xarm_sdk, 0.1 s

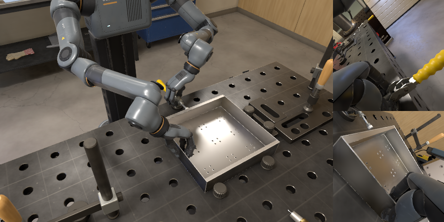R 737 -88 39, 31 1 -95, 0 100 1, 0, tips 17 40 123, 24 53 125, 6 54 124, -13 54 121. L 483 50 35, 1 0 -100, 0 100 0, 9, tips 16 -37 123, 24 -57 124, 6 -68 124, -14 -61 121. Camera 1157 -381 691, -64 37 -67, 50 87 0
right.set_servo_cartesian([737.0, -87.6, 38.9, 179.6, 18.1, 179.8])
right.set_gripper_position(0)
right.move_thumb(16.6, 40.4, 123.1)
right.move_index(24.0, 53.2, 124.9)
right.move_middle(5.6, 54.1, 124.2)
right.move_ring(-13.2, 54.0, 121.3)
left.set_servo_cartesian([482.9, 50.1, 34.8, 179.9, 0.7, -179.9])
left.set_gripper_position(77)
left.move_thumb(16.4, -37.3, 122.7)
left.move_index(24.4, -57.1, 124.3)
left.move_middle(5.6, -67.9, 124.1)
left.move_ring(-13.9, -61.4, 120.8)

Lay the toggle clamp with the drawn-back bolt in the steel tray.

right.set_servo_cartesian([737.2, -88.1, 39.9, 179.6, 18.2, 179.5])
right.move_thumb(22.6, 74.8, 103.6)
right.move_index(22.1, 30.4, 113.5)
right.move_middle(5.6, 43.9, 118.7)
right.move_ring(-12.2, 46.7, 118.5)
left.set_servo_cartesian([483.1, 50.1, 40.2, 180.0, 0.8, -179.8])
left.set_gripper_position(0)
left.move_thumb(21.7, -70.3, 105.1)
left.move_index(22.5, -36.1, 114.5)
left.move_middle(5.6, -57.5, 120.8)
left.move_ring(-14.0, -57.0, 119.2)
